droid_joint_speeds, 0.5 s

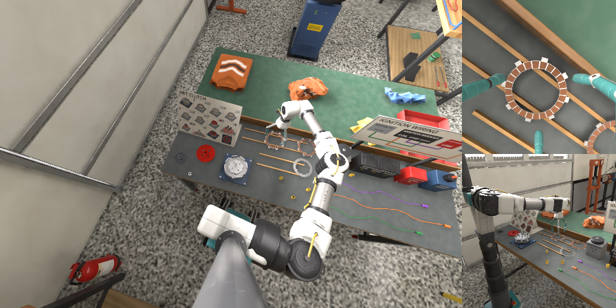R joints 80 14 -94 49 -94 78 -70, 663 -34 67, 0 0 -100, 27 -96 0, 122, tips 0 -68 200, 58 34 200, -58 33 200. Torso joints 476. Base. Camera 32 18 1116, 34 16 -93, 41 -91 0

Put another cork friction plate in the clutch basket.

[-0.09, -0.02, -0.02, -0.06, -0.03, -0.09, -0.02, 0.31, 0.000, 0.002, 0.000, -0.002, -0.002, 0.001, 0.000, 0.000, -0.001, 0.000, 0.000, 0.000, 0.000]
